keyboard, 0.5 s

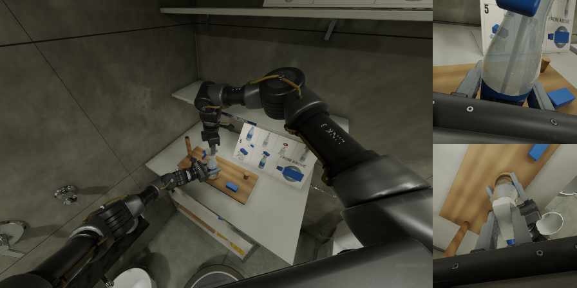R -20 510 487, 1 100 -1, 26 -1 -97, 21. L -3 649 495, 85 17 49, 50 0 -87, 57. Base. Head -11 44. Camera 1590, 0 69 72, 100 0 0

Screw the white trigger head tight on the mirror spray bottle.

R> a1 e58 x21 L> x10
